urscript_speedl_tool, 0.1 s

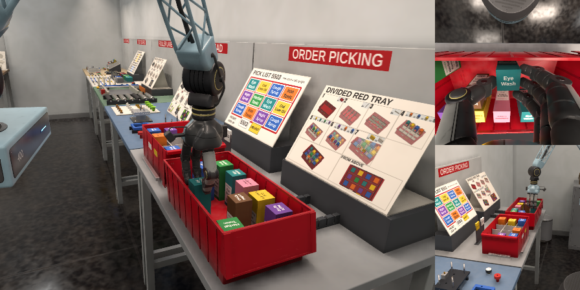R -31 363 786, 0 100 3, -38 -3 93, 42, tips 0 -32 175, 30 32 178, 0 33 178, -30 23 176. Base. Camera 508, 1 31 95, 100 -2 0

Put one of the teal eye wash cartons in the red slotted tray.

speedl(in_tool([-0.003, 0.002, -0.210, 0.00, 0.00, 0.00]), a=5)
rq_move(209)
set_thumb([0.000, 0.000, 0.000])
set_index([0.000, 0.008, 0.015])
set_middle([0.000, 0.000, 0.000])
set_ring([0.000, 0.014, 0.014])
set_base([0.000, 0.000, 0.00])
